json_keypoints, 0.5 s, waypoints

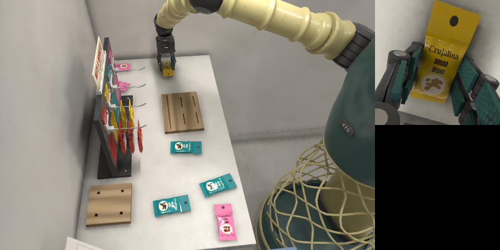R 592 -736 28, 0 0 -100, 99 -11 0, 46. Base. Camera 836 439 951, -19 -63 -75, -96 28 0
{"arm": {"points": [592.5, -736.3, 148.3, 559.3, -732.6, 28.3, 625.3, -739.8, 28.2]}, "base": [0.0, 0.0, 0.000]}

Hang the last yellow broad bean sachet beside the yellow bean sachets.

{"arm": {"points": [569.5, -668.0, 187.4, 571.9, -633.5, 68.0, 628.8, -662.6, 78.3]}}
